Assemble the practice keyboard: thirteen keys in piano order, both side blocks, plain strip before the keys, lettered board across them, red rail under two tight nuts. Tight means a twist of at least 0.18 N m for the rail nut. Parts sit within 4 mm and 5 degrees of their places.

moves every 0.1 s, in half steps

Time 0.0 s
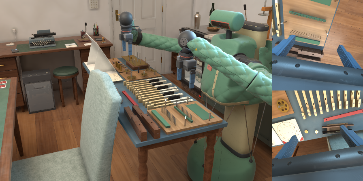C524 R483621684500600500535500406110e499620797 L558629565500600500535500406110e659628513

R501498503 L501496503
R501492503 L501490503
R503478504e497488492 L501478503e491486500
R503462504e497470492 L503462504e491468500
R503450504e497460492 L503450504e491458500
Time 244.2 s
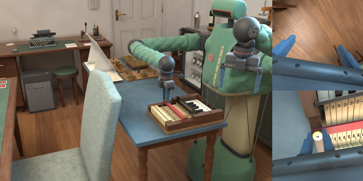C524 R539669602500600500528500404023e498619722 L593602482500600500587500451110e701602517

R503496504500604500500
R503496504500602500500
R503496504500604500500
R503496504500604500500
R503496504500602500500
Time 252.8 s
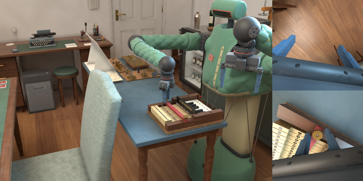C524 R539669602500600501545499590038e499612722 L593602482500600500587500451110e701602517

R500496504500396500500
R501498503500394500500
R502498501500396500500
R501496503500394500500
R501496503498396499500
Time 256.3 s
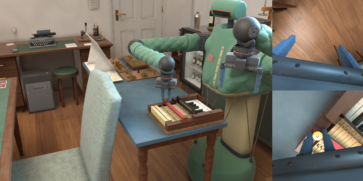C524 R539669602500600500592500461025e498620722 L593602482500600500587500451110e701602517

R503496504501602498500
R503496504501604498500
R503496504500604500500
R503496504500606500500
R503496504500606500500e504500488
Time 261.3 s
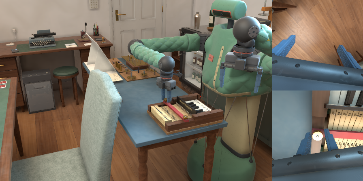C524 R539669602500600500570500428035e498620722 L593602482500600500587500451110e701602517

R502498501500392500500
R501498503500394500500
R501496503500400500465
R501496503500436500500
R501496503500472500500
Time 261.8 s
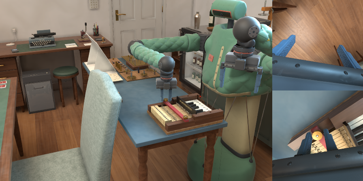C524 R539669602500600500600500500025e498620722 L593602482500600500587500451110e701602517

hold
R503498504500498500500
hold
hold
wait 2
R503498504500544500500
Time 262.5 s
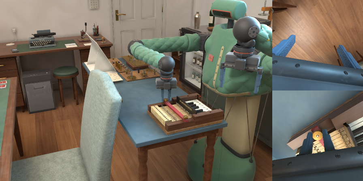C524 R539669602500600500600500497025e498620722 L593602482500600500587500451110e701602517

R503498504499588502500
R503498504499602502500
R503498504500604500500e504500488
R503498504500606500500
R503498504500608500500
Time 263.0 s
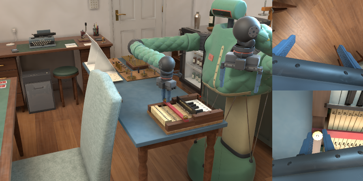C524 R539669602499600500555500417025e498619722 L593602482500600500587500451110e702602517

R503498504498606499500
R503498504498604499500
R503498504499604497500
R504498505499604497500
R504498505500606500500e503496490 Le491494500
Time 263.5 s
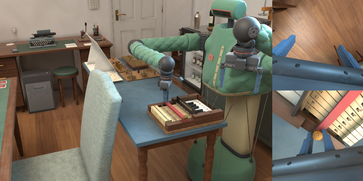C524 R539669602500600500470500405025e498619722 L593602482500600500587500451110e702602517

R504498505500604500500
R504498505500604500500
R504498505500606500500
R504498505500608500500
R504498505498604499500
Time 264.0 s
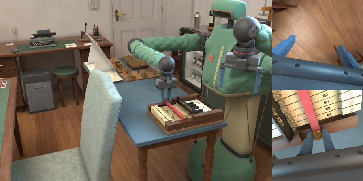C524 R539669602500600500402500480025e498617722 L593602482500600500587500451110e701602517

R504498505498604499500
R504498505501606498500
R505498503501608498500
R505498503501606498500
R504498502501606498500
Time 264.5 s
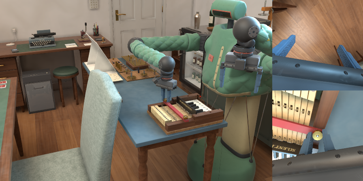C524 R539669602500600500429500571025e498616722 L593602482500600500587500451110e701602517

R504498502500604500500
R504498502498608499500
R501498503500492500500
hold
hold
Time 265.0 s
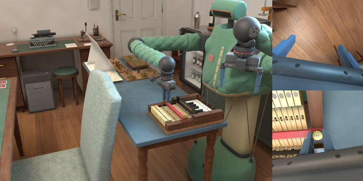C524 R539669602500600500451500587024e498616722 L593602482500600500587500451110e701602517

hold
hold
R502496501500522500500
R502496501498542499500
R502496501498532499500
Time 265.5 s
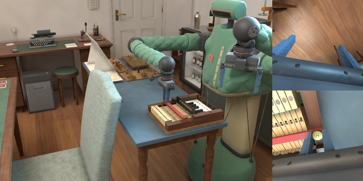C524 R539669602500600500466500594023e498616722 L593602482500600500587500451110e701602517

hold
hold
R501496503500524500500
R501496503500546500500
R502496501500552500500
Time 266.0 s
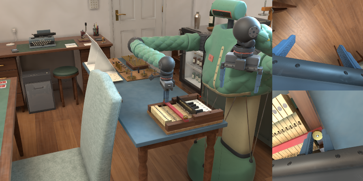C524 R539669602500600500489500599023e498616722 L593602482500600500587500451110e701602517

R502496501500550500500
R502496501499532502500
hold
hold
R501496503498502499514
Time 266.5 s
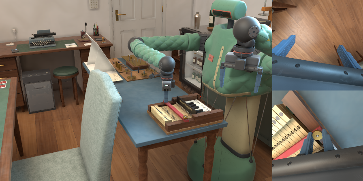C524 R539669602500600500507500600023e499615722 L593602482500600500587500451110e701602517

R501496503498502499512
hold
R501496503500502500500
hold
hold
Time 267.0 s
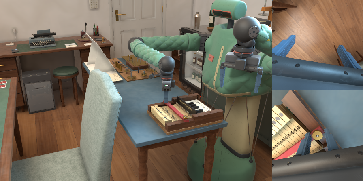C524 R539669602500600500508500600035e498615722 L593602482500600500587500451110e701602517

R502494501
R502484501
R501470503
R500444504
R502418505
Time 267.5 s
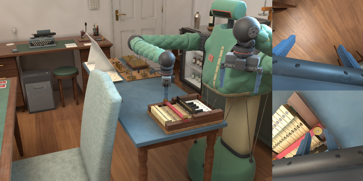C524 R539660602500600500508500600035e499612722 L593602482500600500587500451110e701602517

R502402510500498500500
R502394514500496500535
R501394521500496500500
R501396530500494500500
R501402543500490500500
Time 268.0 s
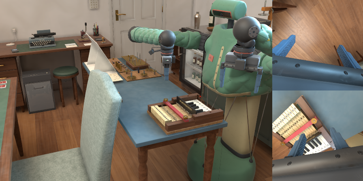C524 R539633607500600500503500600070e500597726 L593602482500600500587500451110e701602517

R502410557500488500500
R501432577500484500500e497452559
R500456592500480500500e497450577
R501476604500476500500e490480585
R501490608501474498500
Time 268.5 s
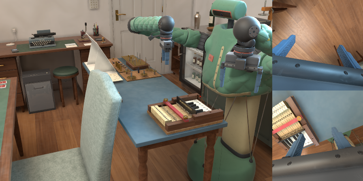C524 R540620630499600499485501599070e498586746 L593602482500600500587500451110e701602517

R501500608501474498500
R501506608501476498500
R502510598502478501500
R502514580502482501500
R503520547501490498500
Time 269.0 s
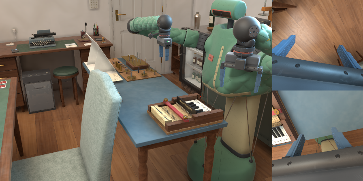C524 R540622653499600499467501594070e496591770 L593602482500600500587500451110e702602517

R501522521501496498500
hold
R501502503
R503498504
hold
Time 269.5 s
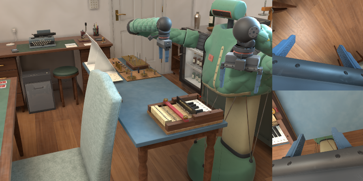C524 R540625656500600500465500594070e496594772 L593602482500600500587500451110e701602517

hold
hold
hold
hold
hold
